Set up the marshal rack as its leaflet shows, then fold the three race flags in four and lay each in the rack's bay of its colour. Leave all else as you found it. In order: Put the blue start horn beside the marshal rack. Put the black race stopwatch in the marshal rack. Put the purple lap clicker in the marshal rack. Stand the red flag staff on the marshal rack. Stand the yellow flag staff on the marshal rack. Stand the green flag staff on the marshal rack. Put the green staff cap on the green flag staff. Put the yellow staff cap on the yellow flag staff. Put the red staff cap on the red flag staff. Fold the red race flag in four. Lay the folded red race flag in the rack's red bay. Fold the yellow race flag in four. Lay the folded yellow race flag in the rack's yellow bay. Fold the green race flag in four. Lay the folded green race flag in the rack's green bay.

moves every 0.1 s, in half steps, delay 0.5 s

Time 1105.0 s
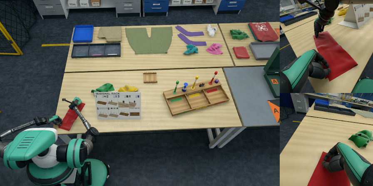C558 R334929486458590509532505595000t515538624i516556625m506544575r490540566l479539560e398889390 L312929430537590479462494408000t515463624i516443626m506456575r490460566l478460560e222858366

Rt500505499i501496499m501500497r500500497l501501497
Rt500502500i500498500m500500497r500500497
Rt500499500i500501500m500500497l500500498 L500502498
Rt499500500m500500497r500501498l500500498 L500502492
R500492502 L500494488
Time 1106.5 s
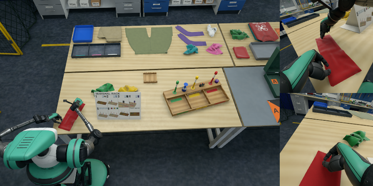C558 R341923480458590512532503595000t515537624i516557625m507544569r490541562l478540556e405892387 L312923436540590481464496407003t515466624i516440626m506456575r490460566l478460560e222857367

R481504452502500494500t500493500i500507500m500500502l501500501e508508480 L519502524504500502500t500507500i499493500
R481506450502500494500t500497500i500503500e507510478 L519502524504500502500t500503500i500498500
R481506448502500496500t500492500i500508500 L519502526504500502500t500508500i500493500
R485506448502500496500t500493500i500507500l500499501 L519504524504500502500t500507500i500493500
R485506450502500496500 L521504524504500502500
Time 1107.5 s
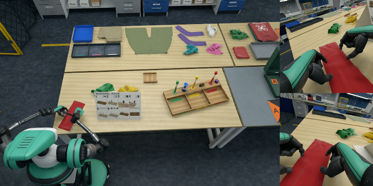C558 R346922455460590518532495595028t515518624i515577625m507544574r490540566l479539559e420900369 L320923456542590488467502406028t515483625i515423626m506456575r490460566l478460560e232862380

hold
hold
hold
R498504500 L500506498
R498508500498500500500 L500512498
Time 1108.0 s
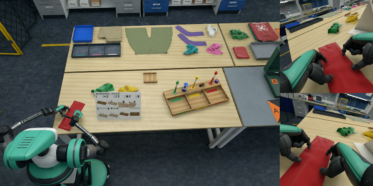C558 R344926451462590519532494594030t515516624i515578625m507544574r490540566l478539560e420901366 L322926459541590489467503406030t515484624i515423625m506456575r490460566l478460560e236863383

R498512498 L500516498
R500510498 L500512498
R500508498 L498510498t500499500
hold
hold
Rt499502500i500499500 Lt499498500i500503500
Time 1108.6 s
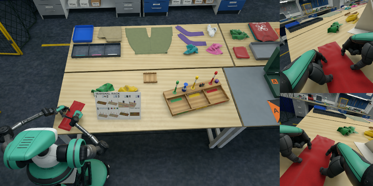C558 R343928451462590519532494595030t515516624i515578625m507544574r490540566l478539560e419902365 L323928458541591489467503406030t515484624i515423626m506456575r490460566l478460560e236864383

Rt500508499i501493499m500500499r500500499l501500499 Lt500493499i501508499m500500498r500500498l501500499
Rt500515498i501486498m500500497r500500497l501500497 Lt500487498i501513498m500500497r500500497l501500497
Rt501519496i502483497 Lt499499500i500499500m500501500r500500501l500501500
Rt500516497i501487498m500500497r500500497l501500497 Lt498502501i499498501m500500502r500500501
Rt498490502i499508502m499500502r500500502l500500502 Lt497504501i499494501m500500502r500500502l500500502
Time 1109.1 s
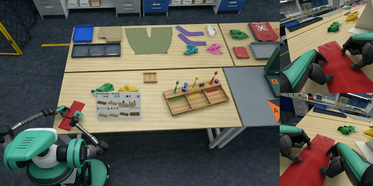C558 R343928451461590518532495595029t516517624i515578625m507544574r490540566l478539560e419902365 L322928458541590489467503406029t516483624i515423626m506456575r490460566l478460560e236865383

R500500502t498484504r500500502l500500502 Lt497503501
Rt498481503m500499503
Rt497484502m500500502r500500502l500500501 Lt496503501
Rt497489501i500499500 Lt497501501i500502500
Rt496491501 Lt498497499i500505499m500500499r500500499l500500499
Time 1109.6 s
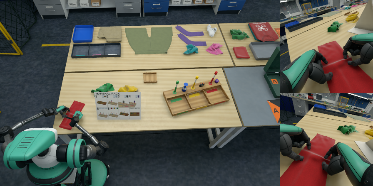C558 R343929451462591518532495595001t517535621i517560623m507544570r490540563l479539556e419902365 L322929458541590489467503406021t517478624i515428626m506457574r490460566l479461559e236865383

Lt499491498i501510498m500500497r500500497l500500498
Rt496494500 Lt498500500i500501500m500500501r500499500l500501500
Lm500500501r500500501l500500501
Rt495495500 Lt496504501
Lt496505501
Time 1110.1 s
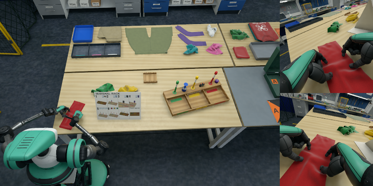C558 R344928451461590518532495594022t517521625i515572625m506543574r490540566l479539559e419902365 L322929458541590489467503406021t517478625i515427625m506457574r490460566l479461560e236865383

Rt495496501
R500506500 L500506502t496505501
R502506504t495497501 L502508504t495505500
R504506508t495497500 L504508508t495505500
R506506510 L504508510t495505500
R506506510498500500500t495500499 Lt495503500
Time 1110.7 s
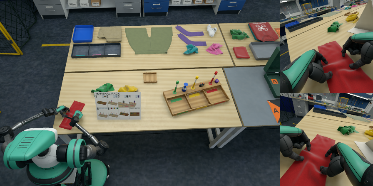C558 R343928451461590518532495594022t516520624i516571625m506544574r490540566l479539559e419902365 L323929458541590489467503406017t517475624i515429625m506457574r490460566l479461560e236865383

R506506506492500502500t495502499 L500510504496500502500
R504506504490500502500t495504499 L498510502494500502500t495499500
Rt496505499 Lt495498500
Lt495497500
Rt498505499
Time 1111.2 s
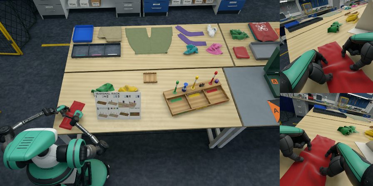C558 R344928452461590518532495595026t515517625i516571625m506544574r490540566l479539559e419902366 L323928460541590489467503406023t516481624i515429625m506457574r490460566l479461560e237865384

Rt501506500i499497500 Lt498494500i500502500
Rt502509499i500492499m500500499r500501499 Lt500491499i501507499r500500499l500500499
Rt503520496i502481495m500500497r500500497l500501498 Lt501481496i502517496m500500497r500500497l500500497
Rt503523494i503478493l501500497 L500508502t501475493i503521494l501500497
Rm500500497r500500497l501500497 Lt501473490i503523491m500500497r500500497
Rt501503500i500498501m500500497r500500497l501501497 Lt500484494i502513495m500500497r500500497l501499498
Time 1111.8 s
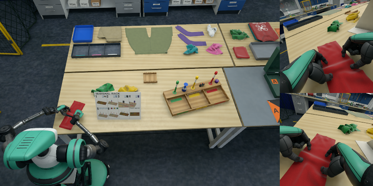C558 R344928453460591513532500595023t513520624i516571625m506544574r490540566l479539559e419901367 L323929460541590486467500406023t515481625i515429625m506457574r490460566l479461560e238865385

Rt500495502i499505503m500500497r500500497l501500498 Lt500492498i500506498m500500497l501500498
Rm500500497r500500497l500500498 Lt500497500i500502500m500500497r500500497l500500498
Rm500500497r500501498l500501498 Lt499501501i499498501m500500497r500500497l500500498
Rl499501499 Lt500502501i500498501m500500497l500500498
Ri500500501m500501500l500501500 Lt499503502i499498502m500500497r500499498l500499498
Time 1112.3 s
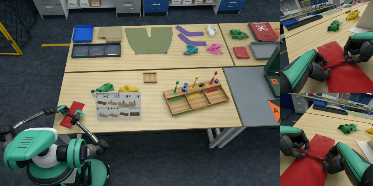C558 R344929453460591513532500595000t516539621i517554621m506544571r490540563l479539557e419901367 L323929460541590486467500406000t517462621i517447621m506457571r490460563l479461557e238865385

Rm500500501r499501501l500500501 Lt499504502i499497502m500499499
Rt500499501i500501501m500500502l500500502 Lt499505502i499497502m500500501r499498500l500499501
Rm500500502r500500502l500499502 Lt499504502m500500503r499499502l500500502
Rm500500503 Lm500500504r500500503l500501503
Rr500499502l501499502 Lr500501503
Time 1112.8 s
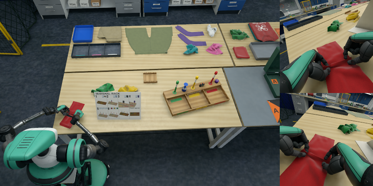C558 R344929453460591514532500595002t516534623i516558624m506544567r491541560l479540553e419901367 L323929460541590486467501406000t516462622i517445622m507456566r490460559l479460554e238865385

Rm500500502r500500502 Lm500500503r500501503l501501502
Rt499499500m500500502
R500500502i499501500r500500501l500500501 L502506500t499504501m500500502r500500502l500500502
R500500504t499499501i499500501m500500503r500499503l500500503 L502506502t499502501m500500504r500500504l500500503
Rt500501500i500498499l500500502 Lt499499500i500501500r500500503
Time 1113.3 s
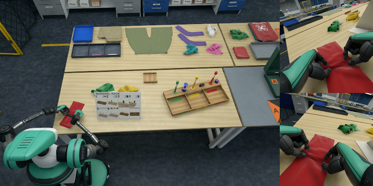C558 R344929453460591514532500595003t516534624i516559625m506544570r490541562l479540556e419901367 L323929460541590487467501406000t516463623i516443625m507456568r490459560l478460555e238865385

Rt501510497i502489496m500500499r499500500l500500499 Lt499494498i501506498m500500499r500500499l500500499
R500502502t501514496i502487495m500500497r500500497 Lt499492497i501509497r500500497
Rt500507498i501494498l501500497 Lt499491497i501508497m500500497l501500497
Rt501510497i502491497m500500497r500500497l501500497 Lt501482493i503516493m500500497r500500497l501499498
Rt501514495i502488495m500500497r500500497 L500504500t503471486i506527485m500500497r500500497l501499498
Ri502487495m500500497l500500498 Lt503469484i506529483m500500497l500500498
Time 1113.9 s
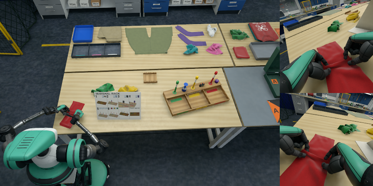C558 R344929453460591514532500595002t515533624i516557625m506544574r490540566l479539559e419901367 L323929460541590486467501406000t517463624i516443625m507456574r490460566l479461559e238865385

Rt501515494i502486494m500500497r500500497l500500498 Lm500500497r500499497l500500498
Rt502516494i503485494m500500497l500500498 Lt503469483m500500497l500500498
Rt502518493i503484493m500500497r500501497l500501498 Li506530482m500500497r500499497l500499498
Ri503483492m500500497 Lt503469483m500500497l500499498
Rt501520492i501482491l500501499 Lr500499498
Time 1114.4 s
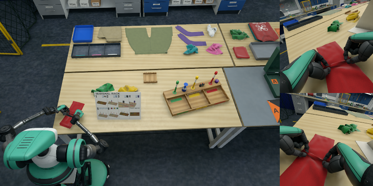C558 R344929454460591514532500595000t516538623i517553624m507544568r490540561l479539555e419901367 L323929460541590486467501406000t517460623i517446624m507456568r490460561l479460555e239865385

Ri501481491m500501498r500501499l500501499 Lm500499498l500499499
Rt502521491 Li506531482r500499499l500499499
R500496500t502522491i503479490r500501499l500501499 L500498500r500499499
R500486500t502523490i502478489r499501499e506494508 L500488500t503468483e496488504
R500478500 L502478500
R500474500t503525489i504477488r499502499 L502472500t502473487i505526486r499499499
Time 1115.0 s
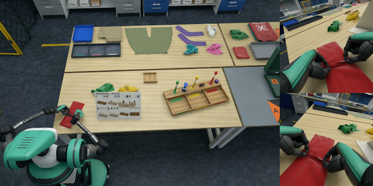C558 R344929454460591514532500595000t516539623i518553624m507544563r490541557l479541552e419901367 L323929460541590486467501406000t517460623i517446624m507456563r490458557l478459552e238865385

R500470498i504476487 L502468498t501481492i503519491m500499499l500500499
R500460500t503526488i504475487 L500460500t500486495i502514495
R500454500t504527487 L500454502m500500499
R500452498i505474486 L500452502m500501500
R500452498t504528486i505473485 L500452500i503514494l500500501
R500452500t504529486 L498452498
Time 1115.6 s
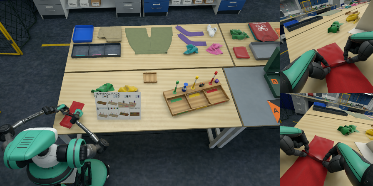C558 R344925454460591514532500595000t515539623i517552624m507545563r490542556l478542551e419900369 L324926460541590486467500406000t517460623i517446624m507455563r490457556l478458551e238863385

R500452500t505530485i506472484 L498454498
R498452500i506471484 L498452500l501500500
R498452500t505531484i506471483 L500452502i501514494
R500452500t505532484i506470482e498486522 L502452500
R502450500t505533483i507469481e497484524 L502452500
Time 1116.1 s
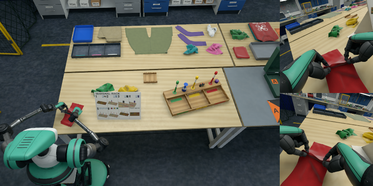C558 R344914453460591514532500595000t515539623i517552624m507545563r489543556l478542551e419899372 L324915461541590487467501406000t517461624i516446625m507455562r489457555l478458550e236859385

R502450500e495486524 L502452500
R500452500t506534482i507468480 L502452498
R500454502 L500450500e498476504
R500456500500496500500 L500452498500496500500
R502460498500490500500 L500458492498490500500
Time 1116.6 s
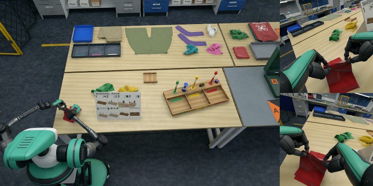C558 R344902453460591514532500595000t514539623i517552625m507545563r489543556l478542551e417897376 L323903460541590486467501406000t517461624i516446624m507455562r489457555l478458550e234855385

R504466496500486500500 L500466484498486500500
R504466494500484500500 L500466484500484500500
R504466494500484500500 L500468482500484500500
R504466496500484500500 L500466482500484500500
R504470498500484500500 L500470482500484502500
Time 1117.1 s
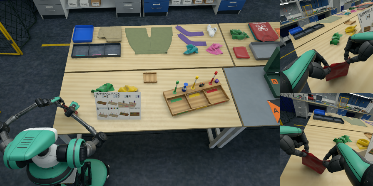C558 R344890454460591513531500595000t514539623i517552625m507545563r489543556l478542551e415893382 L324891461541590487468501405000t517461624i516446624m507455562r489457555l478458550e233850386

R502474498500482500500 L502474482500484502500
R502482496500482500500 L502480482500484500500
R502484498500484500500 L500482482500484500500
R502484498500484500500 L500484482500484500500
R502482498500482500500 L500484482498482500500
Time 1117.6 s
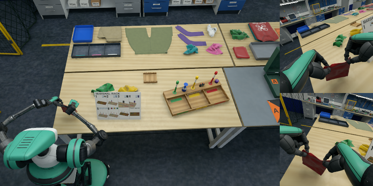C558 R345882452459591508519500598000t514539623i517552625m507545563r489543556l478542551e417890385 L324882457542590492481500402000t517461624i516446624m507455562r489457555l478458550e231847384

R502486498500486502500 L502486484498486500500
R500492498500492502500 L502492490500492500500
L500498496
R500498500
hold
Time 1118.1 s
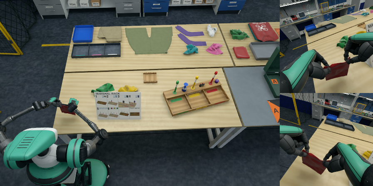C558 R346877452458591502504500600000t514539623i517552625m507545563r489543556l478542551e418888387 L324877452543590499496500400000t516461624i516446624m507455562r489457555l478458550e230845383

hold
hold
hold
hold
hold
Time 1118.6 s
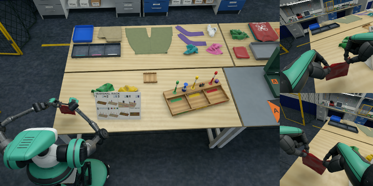C558 R346875451457590499497500600000t514539623i517552625m507545563r489543556l478542551e419887387 L324875450543590501503500400000t516461624i516446624m507455562r489457555l478458550e230844383

hold
B498498500
B491493501
B481485502
B471477504
R506494490502500500500 B464471504
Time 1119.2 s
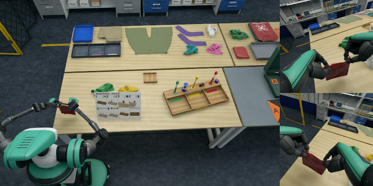C558 R346875451457590499497500600000t514539623i517552625m507545563r489543556l478542551e419887387 L324875450543590501503500400000t516461624i516446624m507455562r489457555l478458550e230844383

R506496492 B461469504
B461469504
B465472505
B471477504
B481485502
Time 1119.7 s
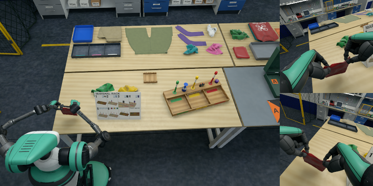C558 R351875443458591498496500600000t514539623i517552625m507545563r489543556l478542551e424887381 L330876442543590501503500400000t516461624i516446624m507455562r489457555l478458550e235844376

hold
L496502506 B498497500
B500495500
B500491501
B500488501
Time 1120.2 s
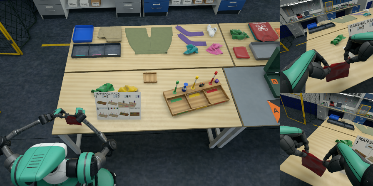C558 R365875425458591499495499600000t514539623i517552625m507545563r489543556l478542551e438887364 L343875424543590502505500400000t516461624i516446624m507455562r489457555l478458550e249844356

B499485500
B499482500
B499479501
B500476501
B500472501
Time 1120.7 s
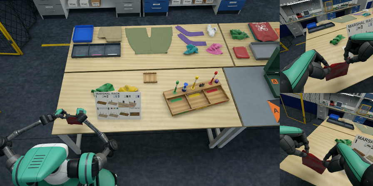C558 R367875425458591498495500600000t514539623i517552625m507545563r489543556l478542551e441887363 L345875424543590502505500400000t516461624i516446624m507455562r489457555l478458550e253844354

B499469501
B498466501
B499463501
B499460502
B499457502
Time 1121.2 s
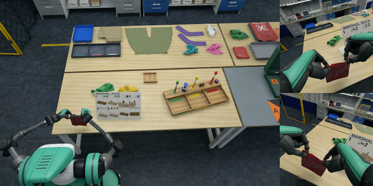C558 R377875425458591498495499600000t514539623i517552625m507545563r489543556l478542551e451887363 L356875424543590502505500400000t516461624i516446624m507455562r489457555l478458550e262844354

B498454501
B498451501
B498449502
B499447502
B498445502
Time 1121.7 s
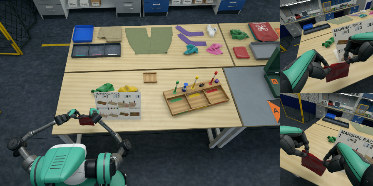C558 R395875425458591498494499600000t514539623i517552625m507545563r489543556l478542551e468887363 L374875424543590502506500400000t516461624i516446624m507455562r489457555l478458550e280844354

B498443502
B498440502
B498438502
B498437502
B498436502
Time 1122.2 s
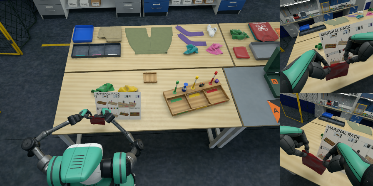C558 R420875426458591498494499600000t514539623i517552625m507545563r489543556l478542551e493887364 L399875424543590503506500400000t516461624i516446624m507455562r489457555l478458550e304844354

B498434503
B498432503
B498431502
B497430502
B497429503
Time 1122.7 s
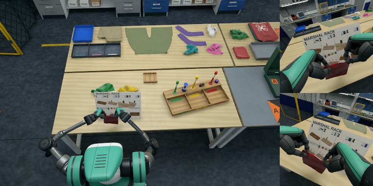C558 R450875426458591498493499600000t514539623i517552625m507545563r489543556l478542551e523887365 L429875425543590503507500400000t516461624i516446624m507455562r489457555l478458550e334844353

B498428503
B498428502
B498428502
B498428503
B498427503
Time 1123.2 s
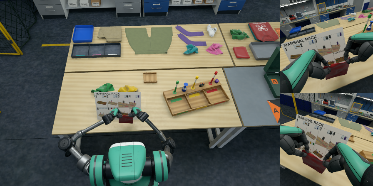C558 R484875428458591497492500600000t514539623i517552625m507545563r489543556l478542551e556887367 L462875426543590503508500400000t516461624i516446624m507455562r489457555l478458550e368844354

B497427502
B497428502
B498429503
B498429503
B498429502
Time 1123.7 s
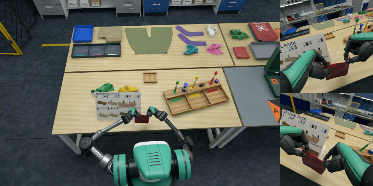C558 R519875429458591497491499600000t514539623i517552625m507545563r489543556l478542551e592887370 L498875427543590504509500400000t516461624i516446624m507455562r489457555l478458550e404844354

B497430502
B498431502
B498433503
B498434502
B498435502
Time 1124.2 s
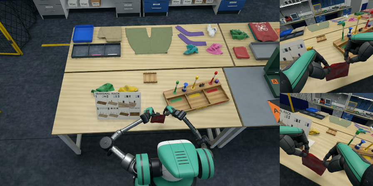C558 R555875431458591496490499600000t514539623i517552625m507545563r489543556l478542551e628887372 L533875429543590504509500400000t516461624i516446624m507455562r489457555l478458550e440844355

B498437502
B498439503
B498441502
B498443502
B498445502
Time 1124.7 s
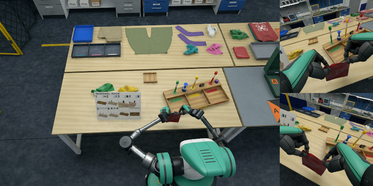C558 R588875433458591496490499599000t514539623i517552625m507545563r489543556l478542551e662887375 L567875431543590504510500401000t516461624i516446624m507455562r489457555l478458550e475844356

B498447502
B499450502
B498453501
B498455501
B498457501
